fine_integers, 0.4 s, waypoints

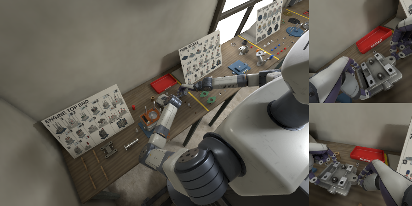R 510 -173 38, 0 58 -82, 100 1 1, 0, tips 13 46 123, 16 57 125, 6 44 74, -10 40 65, -21 39 59. L 510 -39 41, 1 -8 -100, -100 0 -1, 53, tips 17 0 124, 13 -92 125, 6 -45 62, -10 -43 56, -22 -41 51. Base. Camera 88 344 950, 44 -31 -84, -58 -82 0
50991,-17285,3755,-18639,-18794,-5961,0,1298,4627,12287,1643,5729,12497,647,4379,7378,-1019,4015,6528,-2101,3899,5925,51031,-3943,4137,21756,-21857,988,5339,1667,-17,12426,1282,-9197,12509,629,-4516,6239,-982,-4269,5568,-2186,-4132,5093,0,0,0

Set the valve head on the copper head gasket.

50352,-16916,3583,-18918,-18536,-5942,2447,1469,1897,12401,1461,7704,12521,644,4385,7347,-1046,4020,6562,-2100,3904,5893,51054,-4034,4161,21931,-21570,947,3838,2166,-4116,11926,1680,-5449,12093,630,-4500,6213,-1000,-4200,5616,-2130,-4090,5152,6,-35,-12
